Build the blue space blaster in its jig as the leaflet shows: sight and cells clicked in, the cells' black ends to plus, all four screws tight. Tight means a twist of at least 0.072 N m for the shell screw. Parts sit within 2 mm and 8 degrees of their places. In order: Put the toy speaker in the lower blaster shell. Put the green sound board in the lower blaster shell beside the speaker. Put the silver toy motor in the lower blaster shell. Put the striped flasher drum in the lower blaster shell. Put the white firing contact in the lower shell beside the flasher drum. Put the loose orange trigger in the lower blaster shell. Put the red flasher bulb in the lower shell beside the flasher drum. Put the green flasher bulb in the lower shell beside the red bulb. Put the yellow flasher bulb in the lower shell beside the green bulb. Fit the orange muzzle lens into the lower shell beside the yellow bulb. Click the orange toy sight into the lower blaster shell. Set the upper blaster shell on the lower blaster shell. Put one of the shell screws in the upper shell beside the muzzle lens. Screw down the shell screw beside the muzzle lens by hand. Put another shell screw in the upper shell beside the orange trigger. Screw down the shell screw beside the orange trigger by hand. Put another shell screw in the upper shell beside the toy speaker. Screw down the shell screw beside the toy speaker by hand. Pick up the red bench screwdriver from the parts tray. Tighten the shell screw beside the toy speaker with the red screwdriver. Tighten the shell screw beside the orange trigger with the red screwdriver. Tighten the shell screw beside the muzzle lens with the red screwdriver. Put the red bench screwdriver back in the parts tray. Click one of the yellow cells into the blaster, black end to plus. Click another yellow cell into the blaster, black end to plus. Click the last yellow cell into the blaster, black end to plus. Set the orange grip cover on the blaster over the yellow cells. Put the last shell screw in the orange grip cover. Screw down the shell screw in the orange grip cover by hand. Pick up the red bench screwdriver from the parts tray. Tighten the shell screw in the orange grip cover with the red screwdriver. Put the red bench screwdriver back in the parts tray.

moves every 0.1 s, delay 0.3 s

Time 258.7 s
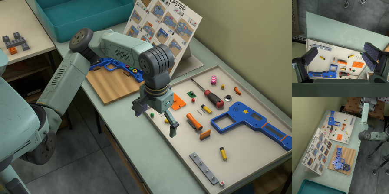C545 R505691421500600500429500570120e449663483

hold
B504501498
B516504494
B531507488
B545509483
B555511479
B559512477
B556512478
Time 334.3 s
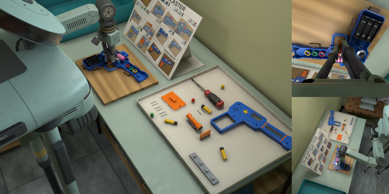C545 R457727548499600500427500568008e380680504

hold
hold
R500501500500500500515
R500501500500500500506
hold
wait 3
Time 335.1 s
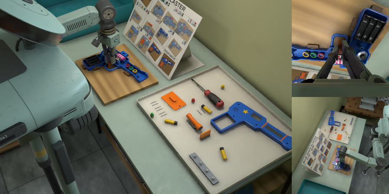C545 R457729548500600500427500568008e380681504

hold
hold
R500496500
R500488500
R500482500
R500482500
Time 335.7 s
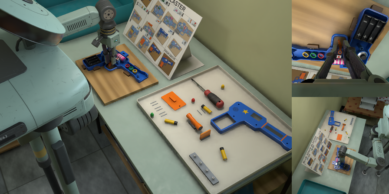C545 R457729548500600500427500568015e380681504

R500487500
hold
hold
hold
R505495497500500500511
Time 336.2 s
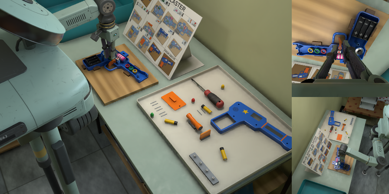C545 R457722548500600500427500568015e381678503

R513490491
R527488481
R540491473500501500500
R548495468
R551498466500501500500e533487517
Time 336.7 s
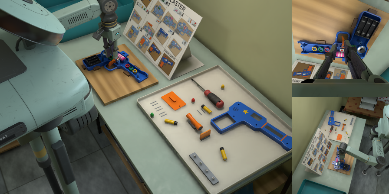C545 R460720546500600500427500568021e382676504

R551499466e536487517
R550500466e539488516
R551500465
R552500464
R553500465500501499500
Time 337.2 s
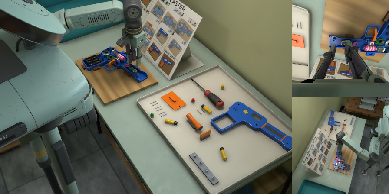C545 R485717530499600500428499569026e398670513

R551500466
R550501466
R551501466
R551504466500501499500
R547507469e550497497
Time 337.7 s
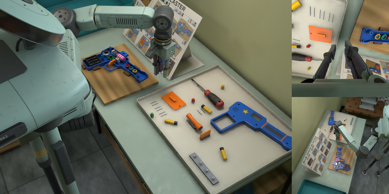C545 R512717513499600500428499570026e423665520

R539512474e543500496
R532516479e534503496
R520517487
R510515494
R503509498
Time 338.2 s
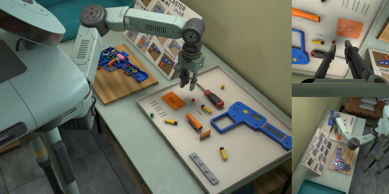C545 R539721495499600500429499570026e451663520

hold
hold
hold
hold
hold
hold
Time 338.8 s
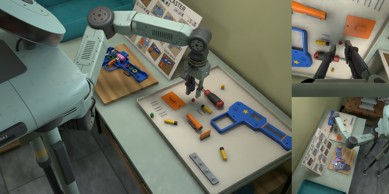C545 R543726492500600500429500570026e457665520

R499506500
R499511500
R500515500
R500515500
R500515500
R500512500
R500508500
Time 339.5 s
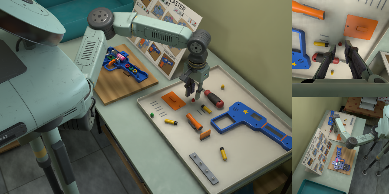C545 R543729493500600500429500570026e457666521

R500505500
hold
hold
R500500500500500500474
hold
